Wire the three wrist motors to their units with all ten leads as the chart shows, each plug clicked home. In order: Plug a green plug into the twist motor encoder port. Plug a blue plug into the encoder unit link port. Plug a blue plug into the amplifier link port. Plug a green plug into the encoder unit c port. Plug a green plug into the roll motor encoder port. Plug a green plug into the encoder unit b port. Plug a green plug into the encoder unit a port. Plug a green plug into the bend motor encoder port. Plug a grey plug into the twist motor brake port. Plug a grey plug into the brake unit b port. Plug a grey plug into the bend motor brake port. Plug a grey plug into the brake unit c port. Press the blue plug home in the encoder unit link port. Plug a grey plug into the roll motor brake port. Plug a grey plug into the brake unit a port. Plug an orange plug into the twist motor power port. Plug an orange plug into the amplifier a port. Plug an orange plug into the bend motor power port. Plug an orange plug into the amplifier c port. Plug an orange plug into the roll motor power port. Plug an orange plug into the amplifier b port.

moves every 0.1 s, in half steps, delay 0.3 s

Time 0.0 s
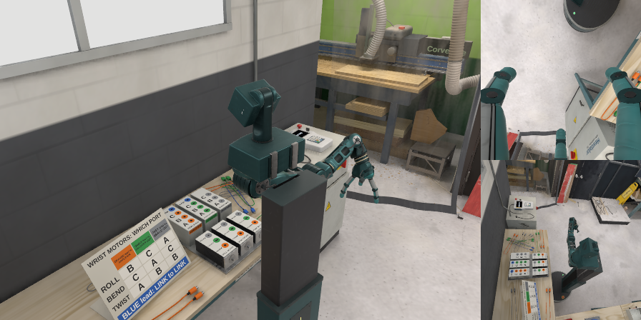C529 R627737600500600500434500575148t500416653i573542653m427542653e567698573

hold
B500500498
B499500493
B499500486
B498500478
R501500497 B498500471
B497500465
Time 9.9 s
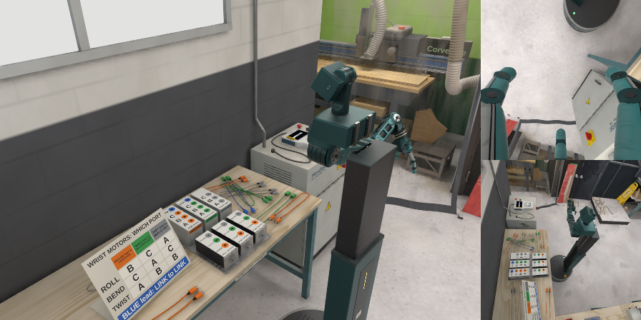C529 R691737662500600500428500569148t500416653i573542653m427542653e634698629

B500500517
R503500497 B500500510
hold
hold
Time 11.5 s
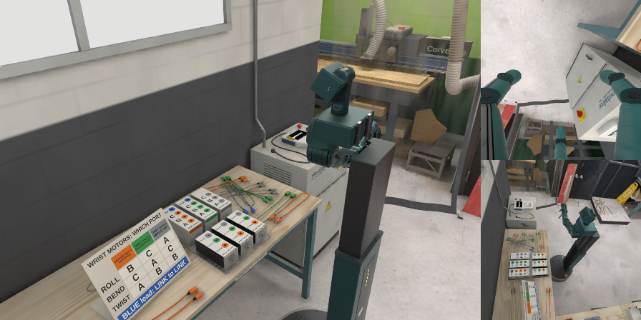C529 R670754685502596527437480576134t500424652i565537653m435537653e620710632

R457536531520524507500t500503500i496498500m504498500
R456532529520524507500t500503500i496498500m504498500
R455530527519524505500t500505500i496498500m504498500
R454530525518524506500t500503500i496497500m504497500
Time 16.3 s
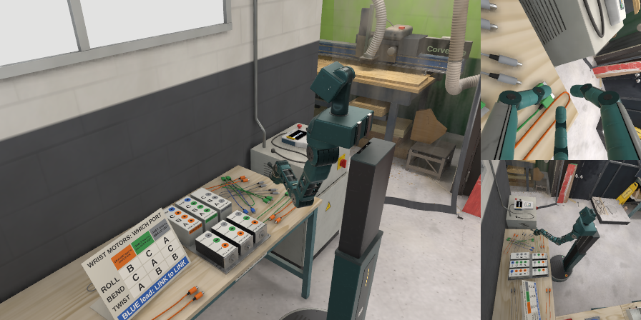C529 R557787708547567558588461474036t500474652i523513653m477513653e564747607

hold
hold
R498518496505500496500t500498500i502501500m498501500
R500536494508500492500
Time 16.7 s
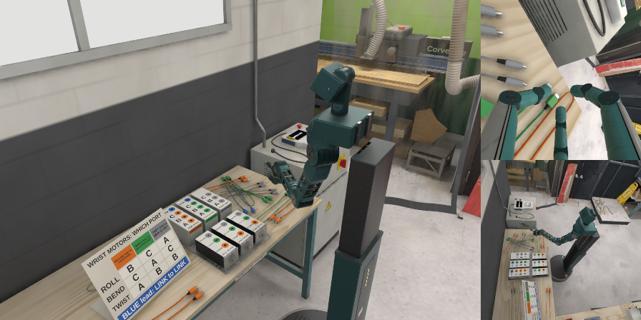C529 R556787707546567558589463472036t500474652i523513653m477513653e564747606

R499546492508498492500
R499546492508498492500
R498546490510498492500
R501542491510500494500
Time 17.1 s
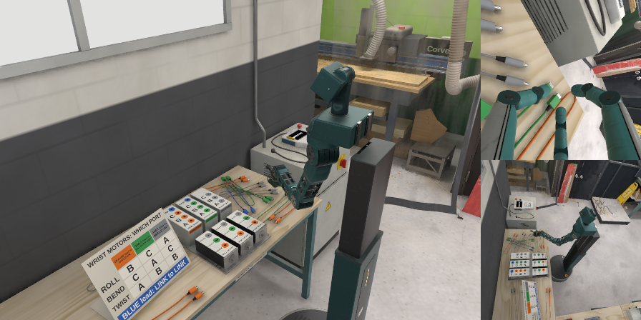C529 R556792707549563560587461470039t500472652i524514653m476514653e564748604

R500534496
R501524497
R500518500
R500518500
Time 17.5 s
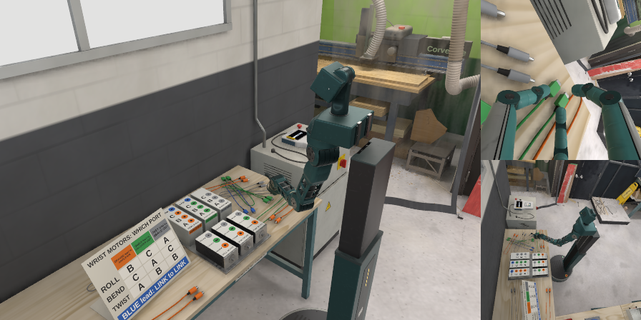C529 R556801705551557564585459468040t500472652i525514653m475514653e564749602

hold
hold
hold
R500500500
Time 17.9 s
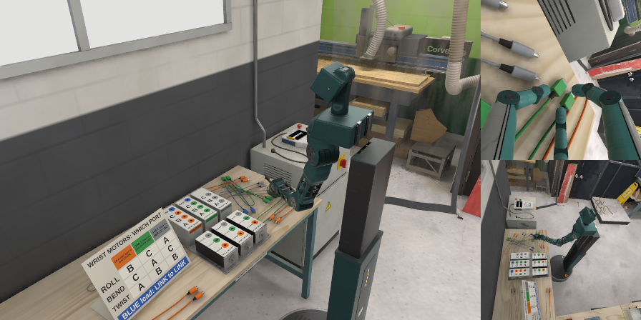C529 R556805705551557564585459468040t500472652i525514653m475514653e563748602

hold
R502504504
R502506506
R504508505499500498500
R504508505
R505506507
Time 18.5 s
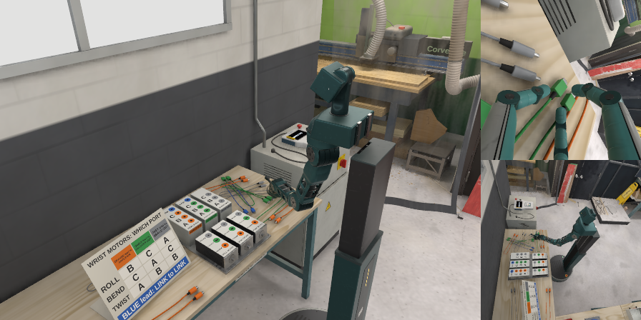C529 R556806705551557564586459468040t500472652i525514653m475514653e563748603

R506502508
R506500508
R505500507
R505500507
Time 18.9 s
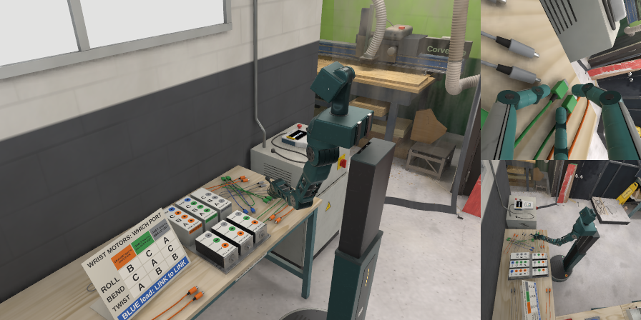C529 R557807707552557564585458468040t500472652i525514653m475514653e563747605

R506502508
R506502508
R507500506
R508500508
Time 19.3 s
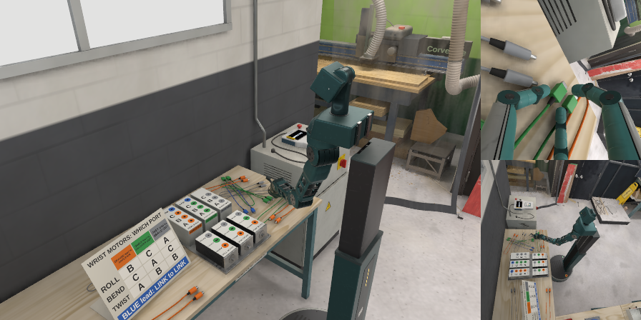C529 R558807708552557564585458468040t500472652i525514653m475514653e563747606

R506500508m501500500
R502502506
hold
R500502500
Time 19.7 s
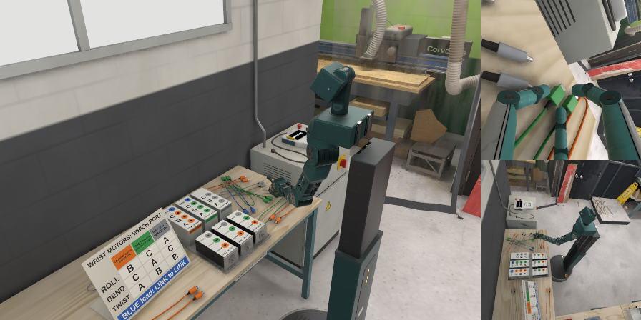C529 R559807710552557564585458468040t500472652i525514653m475514653e563746608

R500502500
R500504500
R500504500
R500504500
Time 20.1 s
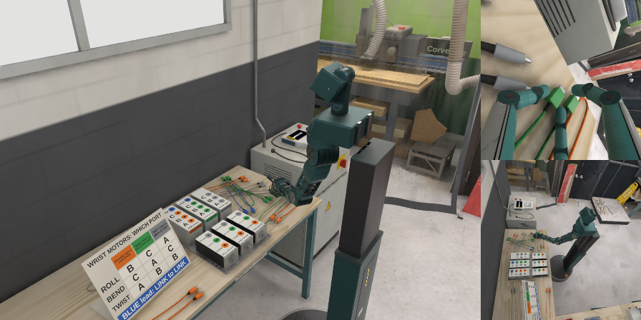C529 R559808711552557564585458468040t500472652i525514653m476514653e563746608

R502504499
R502506499m499500500
R500506500
R500500500
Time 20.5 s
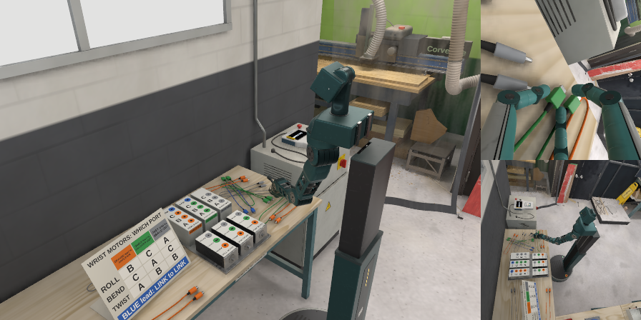C529 R560808711552557564585458468039t500472652i525514653m476514653e563746609

hold
Rm498501500
hold
hold
